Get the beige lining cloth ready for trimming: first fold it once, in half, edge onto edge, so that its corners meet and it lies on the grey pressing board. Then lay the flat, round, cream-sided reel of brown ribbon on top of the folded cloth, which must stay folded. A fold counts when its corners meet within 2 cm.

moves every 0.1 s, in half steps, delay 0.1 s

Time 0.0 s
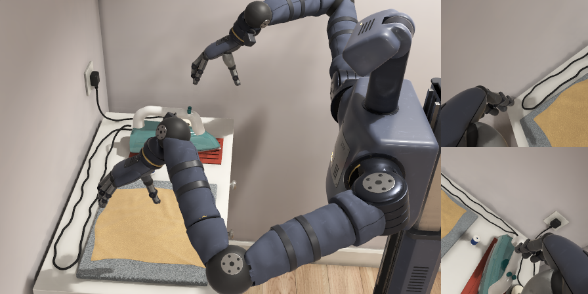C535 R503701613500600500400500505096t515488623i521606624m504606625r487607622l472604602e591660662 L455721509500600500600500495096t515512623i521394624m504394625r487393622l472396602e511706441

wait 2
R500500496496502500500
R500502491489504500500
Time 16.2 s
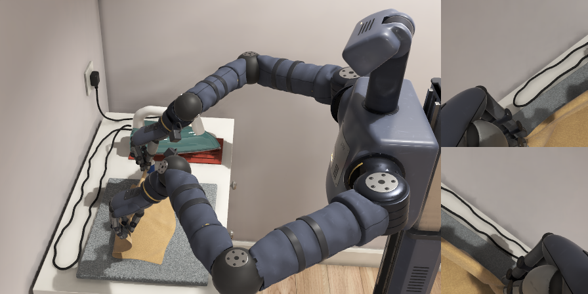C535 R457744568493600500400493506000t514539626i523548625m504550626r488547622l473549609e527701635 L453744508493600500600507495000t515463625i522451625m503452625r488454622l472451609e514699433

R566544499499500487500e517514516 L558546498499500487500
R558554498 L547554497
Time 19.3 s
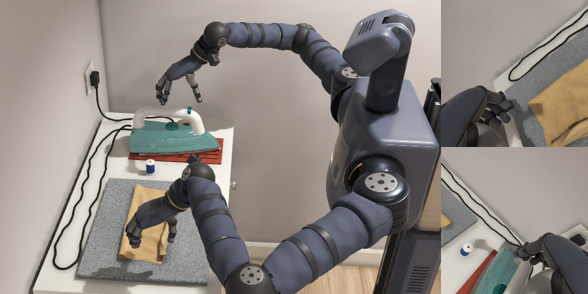C535 R477720623500600500401500487092t515492624i520598627m504602625r487602622l472601604e568690664 L468744501500600500600500495060t515491625i521415625m504416625r487416622l473414609e520700423

R508506604501492498500 L505482480
R507520602500492500500 L505482480
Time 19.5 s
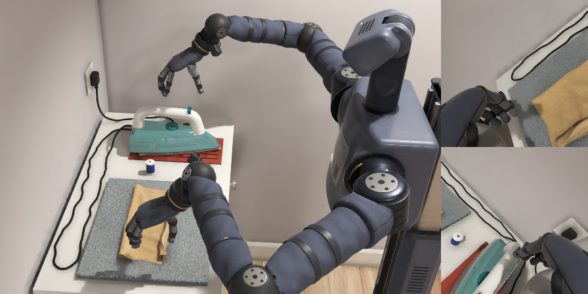C535 R477720634500600500401500484092t515492624i520598627m504602625r487602622l472601604e573690665 L469742499500600500600500495060t515491625i521415625m504416625r487416622l473414609e521699422

R507540591500492500500 L505484480
R506560579500492500500 L505486478
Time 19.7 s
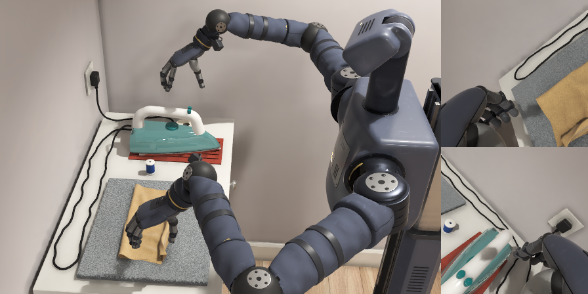C535 R478723644500600499402500481092t515492624i520598627m504602625r487602622l472601604e577690666 L469740497500600500600500495060t515491625i521415625m504416625r487416622l473414609e523698420

R504582559502492501500 L504488476
R502594538502492501500 L504488476e515484481
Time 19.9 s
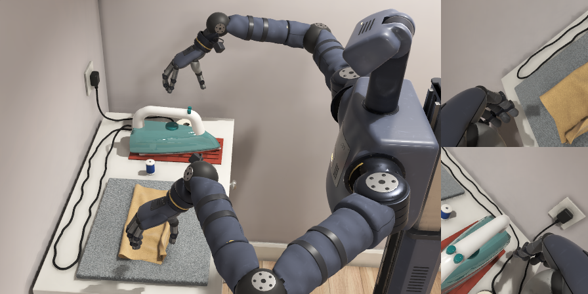C535 R479730652500600499403500478092t515492624i520598627m504602625r487602622l472601604e580691667 L470739494500600500600500495060t515491625i521415625m504416625r487416622l473414609e524697418

R503594523500494500500e503506499 L505490480e512486483
R501586518500494500500 L503490484
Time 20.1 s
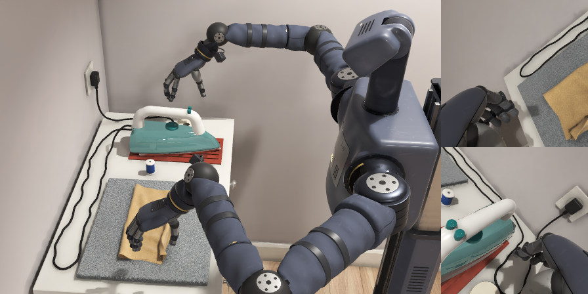C535 R479741656501600500403500475092t515492624i520598627m504602625r487602622l472601604e581693667 L470738492500600500600500495060t515491625i521415625m504416625r487416622l473414609e526696416

R501572512502494501500 L503494488
R503558503 L504498491
